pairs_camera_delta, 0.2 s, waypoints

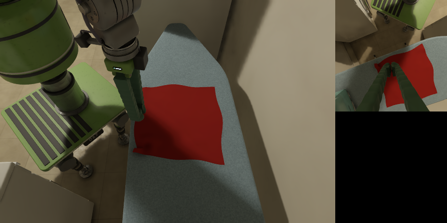R -87 -2 568, 1 54 84, 21 -82 53, 1. Camera 1474, -1 -54 -84

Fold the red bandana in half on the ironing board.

position x=-1 y=+36 z=-5 rotation rx=-0.3 ry=+7.6 rz=+11.8 grip=+40
